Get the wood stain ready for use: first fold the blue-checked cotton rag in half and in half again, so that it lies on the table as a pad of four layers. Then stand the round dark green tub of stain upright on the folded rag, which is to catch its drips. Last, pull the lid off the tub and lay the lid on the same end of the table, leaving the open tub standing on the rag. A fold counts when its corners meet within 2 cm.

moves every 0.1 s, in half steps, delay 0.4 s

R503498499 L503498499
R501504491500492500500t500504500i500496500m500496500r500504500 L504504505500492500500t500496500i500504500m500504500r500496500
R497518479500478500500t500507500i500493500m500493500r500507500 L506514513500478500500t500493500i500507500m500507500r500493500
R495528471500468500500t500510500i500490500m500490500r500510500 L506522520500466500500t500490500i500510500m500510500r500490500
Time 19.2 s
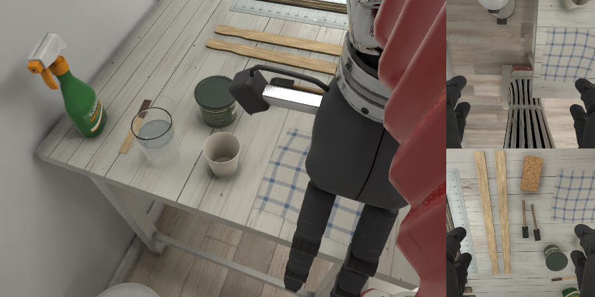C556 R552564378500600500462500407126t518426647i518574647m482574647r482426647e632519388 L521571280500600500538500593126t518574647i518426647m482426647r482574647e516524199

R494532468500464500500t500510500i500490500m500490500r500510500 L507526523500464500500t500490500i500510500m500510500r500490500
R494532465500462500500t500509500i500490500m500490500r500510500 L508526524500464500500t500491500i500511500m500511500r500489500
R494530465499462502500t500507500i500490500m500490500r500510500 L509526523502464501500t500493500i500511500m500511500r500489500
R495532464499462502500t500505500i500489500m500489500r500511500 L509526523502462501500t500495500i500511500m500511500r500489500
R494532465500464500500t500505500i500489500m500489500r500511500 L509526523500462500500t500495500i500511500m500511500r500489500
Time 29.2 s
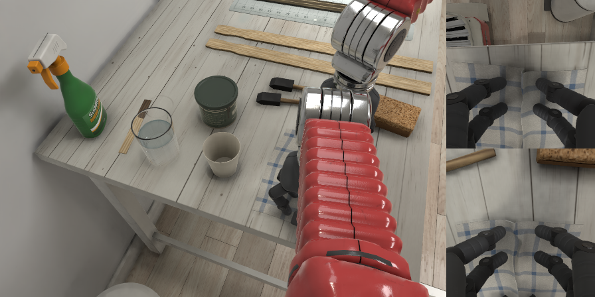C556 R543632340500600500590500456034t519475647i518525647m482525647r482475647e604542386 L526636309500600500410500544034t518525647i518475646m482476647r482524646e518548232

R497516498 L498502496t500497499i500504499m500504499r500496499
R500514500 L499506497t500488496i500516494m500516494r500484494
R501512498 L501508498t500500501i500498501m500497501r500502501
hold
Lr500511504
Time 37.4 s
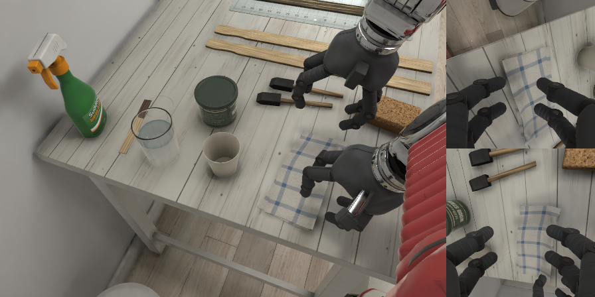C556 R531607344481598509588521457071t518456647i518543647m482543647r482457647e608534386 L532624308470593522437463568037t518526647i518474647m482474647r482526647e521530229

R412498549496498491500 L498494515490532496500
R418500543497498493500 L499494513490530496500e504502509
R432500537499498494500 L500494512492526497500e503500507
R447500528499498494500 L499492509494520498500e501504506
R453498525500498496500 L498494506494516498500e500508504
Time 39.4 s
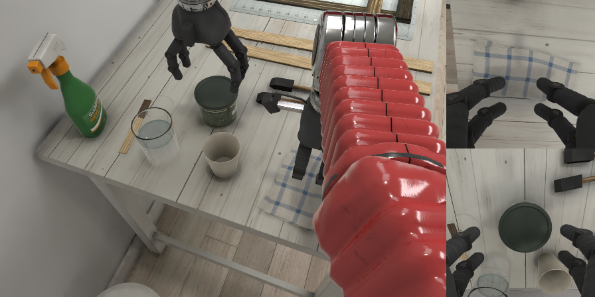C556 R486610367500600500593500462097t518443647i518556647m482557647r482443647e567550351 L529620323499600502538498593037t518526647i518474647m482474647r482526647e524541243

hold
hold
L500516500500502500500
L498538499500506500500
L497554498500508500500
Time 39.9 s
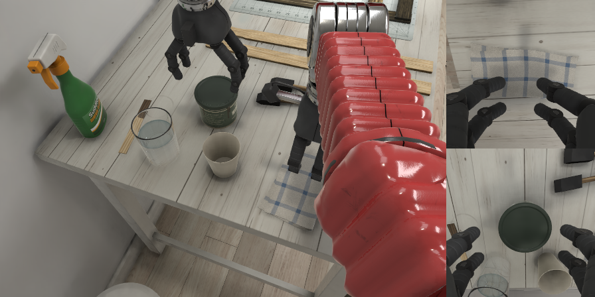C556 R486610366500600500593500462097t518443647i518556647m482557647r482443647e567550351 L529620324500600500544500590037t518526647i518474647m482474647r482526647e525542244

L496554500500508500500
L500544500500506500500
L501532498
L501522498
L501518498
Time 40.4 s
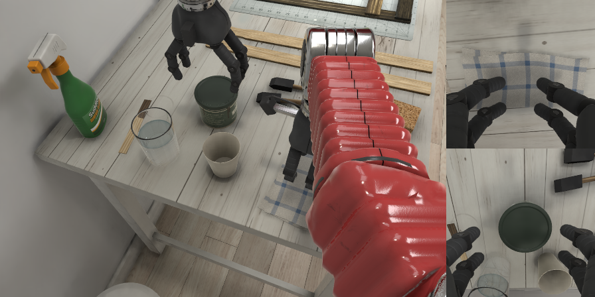C556 R486610366500600500593500462097t518443647i518556647m482557647r482443647e567550351 L528630324501600500549500587037t518526647i518474647m482474647r482526647e525549245

L502510501
hold
hold
hold
Lt500497500i500503500m500503500r500497500
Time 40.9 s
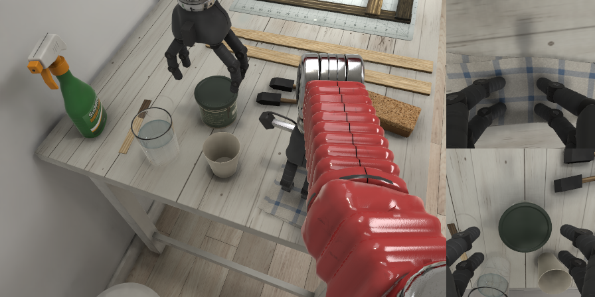C556 R486610366500600500593500462097t518443647i518556647m482557647r482443647e567550351 L528637324500600500550500587036t518526647i518474646m482474647r482526646e525553246

Lt500488496i500517495m500517495r500483495
Lt500476491i500533486m500534486r500467486
Lt500471486i500540478m500540478r500461478
Lt500483493i500522489m500523489r500478489
Lt500490497i500513495m500516494r500484494
Lt500495500i500507499m500510498r500490498
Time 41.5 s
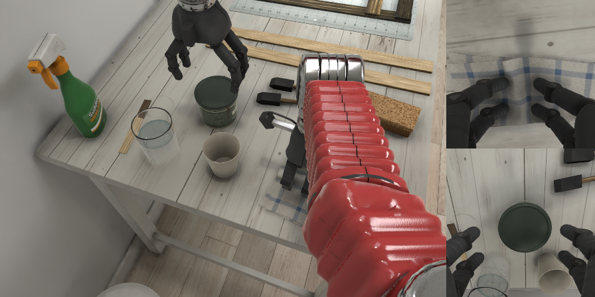C556 R486610367500600500593500462097t518443647i518556647m482557647r482443647e567550351 L528637324500600500550500587009t518514643i518489642m482489642r482511642e525553246

Lt500507504i500493505m500495504r500505504
Lt500499500i500504500m500506499r500494499
Lt500491497i500514495m500516493r500484494
Lt500483492i500523487m500525486r500476487
Lt500481490i500526484m500528483r500472483
L501498498t500474484i500534475m500537474r500464474
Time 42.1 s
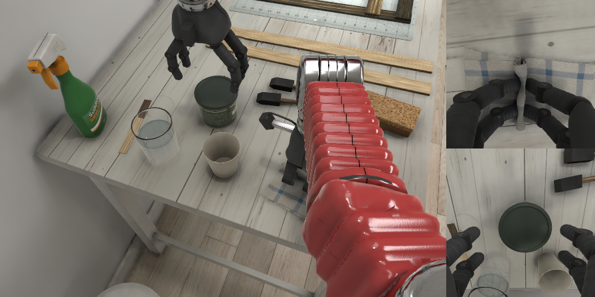C556 R486610366500600500593500462097t518443647i518556647m482557647r482443647e567550351 L528637324500600500550500587004t518512644i518492644m482491644r482510644e525553246

Lt500473484i500535474m500537473r500463473
Li500536474m500538473
Lt500473483r500462473
hold
Lm500538472
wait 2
Lt500476485i500533477m500535476r500465476
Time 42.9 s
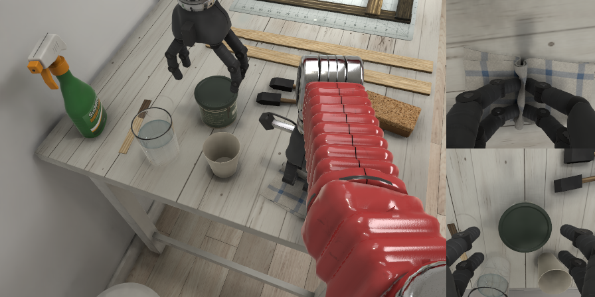C556 R486610367500600500593500462097t518443647i518556647m482557647r482443647e567550351 L528637324500600500550500587000t518509644i518494643m482493644r482508644e525553246

Lt500486494i500519491m500520490r500479490
Lt500502501i500498501m500499500r500501500
Lt500507503i500490504m500491503r500508503
Lt500508502i500488503m500490502r500510502
Lt500508502i500488503m500490502r500510502
Lt500506502i500491502m500492502r500508502
hold
Lt500505501i500493501m500493501r500505501
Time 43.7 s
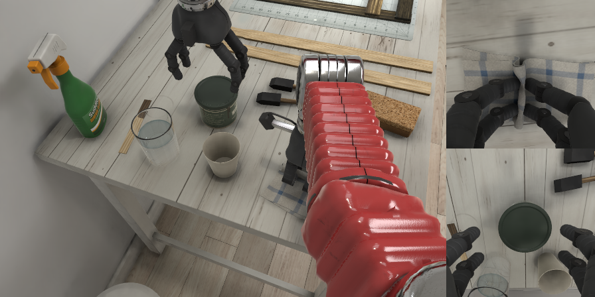C556 R486610366500600500593500462097t518443647i518556647m482557647r482443647e567550351 L528637324500600500550500587010t518514646i518488646m482487646r482513646e525553246

Li500494501
L503502499t500505501i500494501m500494501r500505501
L503498499t500503500
L503494499t500504499i500494500m500495500r500505500
L502490501t500503499m500497500
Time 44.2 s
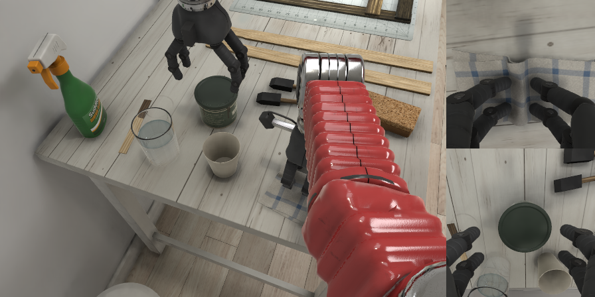C556 R486610366500600500593500462097t518443647i518556647m482557647r482443647e567550351 L528637324500600500550500587025t518520647i518479647m482479647r482520647e525553246

L503490502t500501500i500498500r500502500
L505492503t500499500i500502500m500502500r500499500
L503494502t500498500i500503500r500498500
hold
Lm500502500
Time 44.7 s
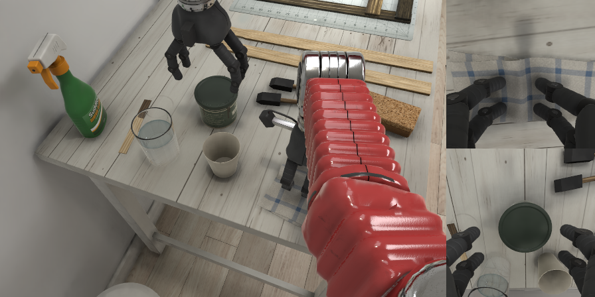C556 R486610366500600500593500462097t518443647i518556647m482557647r482443647e567550351 L528636325500600500550500587036t518525647i518473647m482474647r482526647e525552246

Li500501500
hold
L502498501500502500500t500502500i500498500m500498500r500502500
L501500503
L501506503500502500500t500502500
L500510500
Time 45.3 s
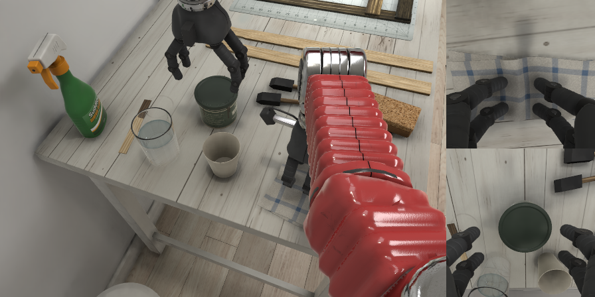C556 R486610367500600500593500462097t518443647i518556647m482557647r482443647e567550351 L528635325500600500550500587031t518523647i518476647m482477647r482524647e526552246

L500508500
hold
Lt500499500i500502500m500502500r500498500
Lt500490497i500514496m500514496r500486496
Lt500482494i500526490m500527490r500473490
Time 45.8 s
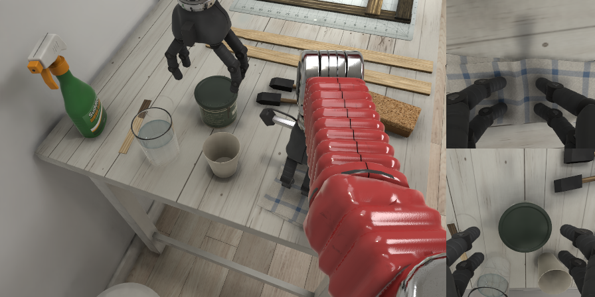C556 R486610366500600500593500462097t518443647i518556647m482557647r482443647e567550351 L528637326500600500551500586035t518525647i518475647m482475647r482526647e526553247

Lt500477491i500532486m500532485r500468485
Lt500488496i500517493m500517493r500483493
Lt500495499i500506499m500510497r500490497
Lt500498501i500502501m500505500r500495500
Lt500506503i500493504m500495503r500505503
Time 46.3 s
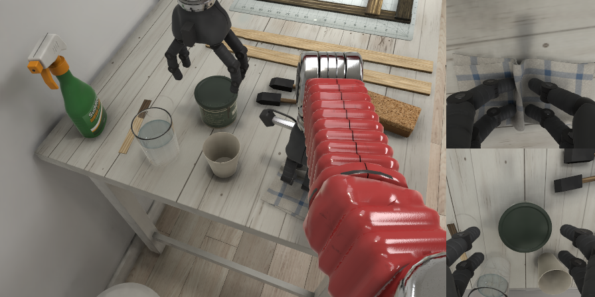C556 R486610366500600500593500462097t518443647i518556647m482557647r482443647e567550351 L528637326501600500551500586000t518510642i518494640m482492642r482508641e526553247

Lt500499501i500502501m500504500r500496500
L501498498t500492497i500512496m500514494r500487495
Lt500482491i500525486m500526485r500475486
Lt500476486i500532478m500535477r500466478
Lt500473484i500535474m500537473r500463474
Lm500538473
Lt500473483i500536473r500462473
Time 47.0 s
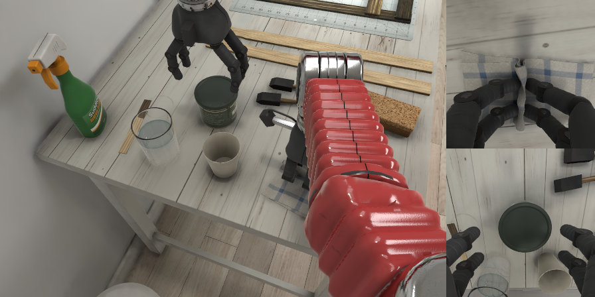C556 R486610366500600500593500462097t518443647i518556647m482557647r482443647e567550351 L528637326500600500551500586000t518510644i518494643m482492644r482508643e526553247

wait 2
L498476499501508503500m500538472
L497452498502516508500
L497432498504522509500e498450489
L497426498502526508500
L494428498500528512500
L492438497499530513500
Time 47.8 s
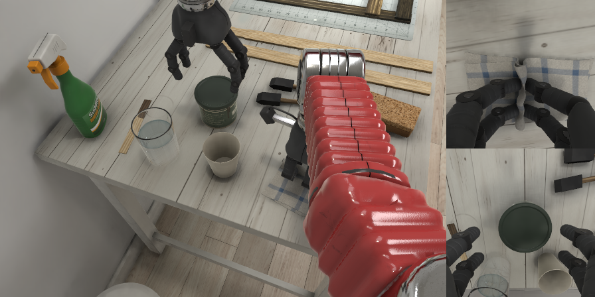C556 R486610367500600500593500462097t518443647i518556647m482557647r482443647e567550351 L527633326498600501556500583000t518509644i518494643m482493644r482508644e525550246

L489452498498532515500
L488470497497532517500
L488486497494532520500
L486494496494532520500
L485496498494532520500
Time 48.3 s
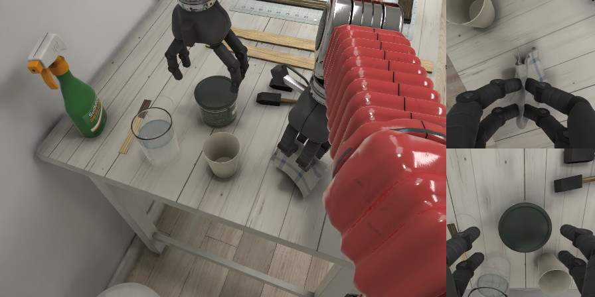C556 R486610366500600500593500462097t518443647i518556647m482557647r482443647e567550351 L525616325487599503575508565000t519509644i518494643m482493644r482508644e526538244

L485496498493532519500
L488498497493532519500
L488498497494530520500
L486496496494532520500
L486496496494532520500
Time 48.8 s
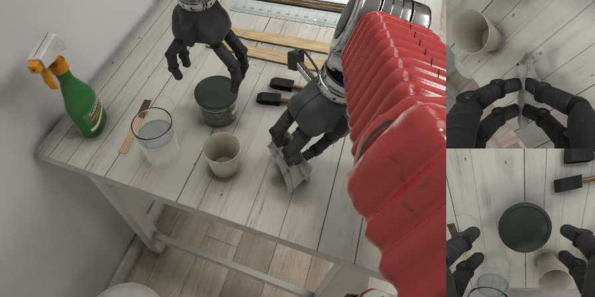C556 R486610366500600500593500462097t518443647i518556647m482557647r482443647e567550351 L520615324471596504588526540000t519509644i518494643m482493644r482508644e527534244

L486498496494532520500
L486498496493532519500
L486496496493532519500
L484498495494530520500e505480496
L486498496494530520500e503482492
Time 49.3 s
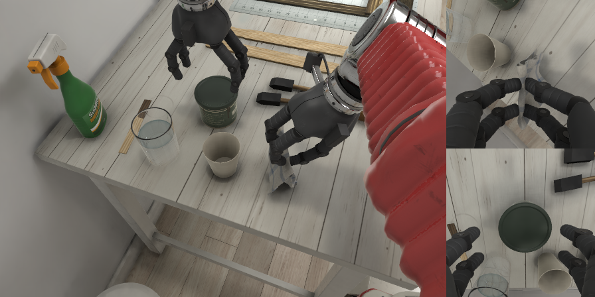C556 R486610367500600500593500462097t518443647i518556647m482557647r482443647e567550351 L516615324455589509589544511000t519509644i518494643m482493644r482508644e528531243

L486498496493532519500e500488493
L486500496493530519500
L488496497495526518500
L495496497498518511500
L498496499
